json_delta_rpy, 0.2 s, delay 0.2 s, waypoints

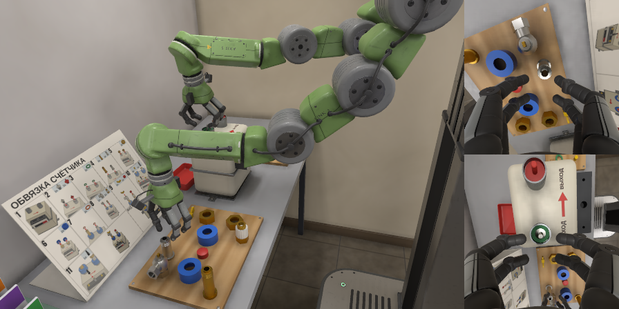R 611 2 963, -2 -21 -98, -100 6 1, 42, tips 18 -29 130, 18 29 131, -18 28 131, -18 -28 131. L 584 315 799, 0 0 -100, 94 -34 0, 40, tips 18 28 146, 18 -28 147, -18 -28 146, -18 28 146. Base. Camera 147 891 1370, 35 -81 -46, -93 -36 -7

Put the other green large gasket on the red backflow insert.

{"right": {"position": {"x": -38.0, "y": -68.2, "z": 20.0}, "rotation": {"roll": 1.7, "pitch": -3.4, "yaw": -12.7}, "thumb": {"thumb_x": 0.0, "thumb_y": -0.3, "thumb_z": 0.0}, "index": {"index_x": 0.0, "index_y": 0.4, "index_z": -0.1}, "middle": {"middle_x": 0.0, "middle_y": 0.4, "middle_z": 0.0}, "ring": {"ring_x": 0.0, "ring_y": -0.4, "ring_z": 0.0}}, "left": {"position": {"x": -0.1, "y": -0.5, "z": 0.9}, "rotation": {"roll": -0.2, "pitch": -0.3, "yaw": 0.1}, "thumb": {"thumb_x": 0.0, "thumb_y": 0.5, "thumb_z": 0.8}, "index": {"index_x": 0.0, "index_y": -0.1, "index_z": 0.1}, "middle": {"middle_x": 0.0, "middle_y": -0.1, "middle_z": -0.1}, "ring": {"ring_x": 0.0, "ring_y": -0.1, "ring_z": -0.4}}, "base": {"forward": -0.4, "left": -0.4, "turn_left": 0.0}}
